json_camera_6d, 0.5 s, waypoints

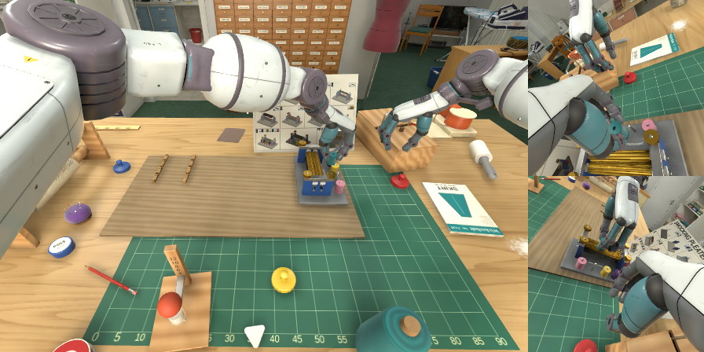R 420 -99 746, 0 75 66, -94 -22 26, 30, tips 21 32 153, 34 83 155, 9 83 154. L 214 -68 743, 0 75 66, -93 24 -27, 17, tips 22 -39 153, 34 -76 155, 8 -76 154. Base. Head 0 41. Camera 584, 0 -75 -66
{"right": {"position": [0.420, -0.099, 0.746], "rotation": [-0.339, 0.621, -0.707, -0.941, -0.221, 0.257], "gripper": 0.030, "thumb": [0.021, 0.032, 0.153], "index": [0.034, 0.083, 0.155], "middle": [0.009, 0.083, 0.154]}, "left": {"position": [0.214, -0.068, 0.743], "rotation": [0.359, 0.613, -0.704, -0.933, 0.235, -0.272], "gripper": 0.017, "thumb": [0.022, -0.039, 0.153], "index": [0.034, -0.076, 0.155], "middle": [0.008, -0.076, 0.154]}, "base": [0.000, 0.000, 0.000], "head": [0.000, 0.722]}

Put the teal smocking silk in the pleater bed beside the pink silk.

{"right": {"position": [0.419, -0.099, 0.746], "rotation": [-0.339, 0.621, -0.707, -0.941, -0.222, 0.257], "gripper": 0.031, "thumb": [0.021, 0.032, 0.153], "index": [0.034, 0.084, 0.155], "middle": [0.009, 0.083, 0.154]}, "left": {"position": [0.249, -0.045, 0.768], "rotation": [0.343, 0.623, -0.703, -0.939, 0.227, -0.257], "gripper": 0.002, "thumb": [0.023, -0.055, 0.148], "index": [0.032, -0.067, 0.152], "middle": [0.008, -0.069, 0.152]}, "base": [0.000, 0.000, 0.000], "head": [0.000, 0.724]}
